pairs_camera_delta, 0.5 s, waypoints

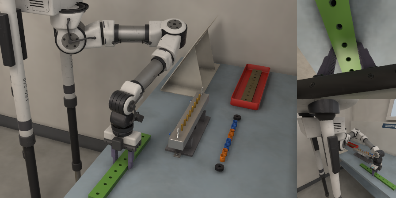R -84 208 1259, -2 88 47, 92 20 -34, 45. Base. Camera 797, 3 -88 -47

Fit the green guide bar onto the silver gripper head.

position x=+2 y=-62 z=-33 rotation rx=-0.1 ry=+0.2 rz=-0.3 grip=-10 | base forward=+0 left=+0 turn_left=+0.0
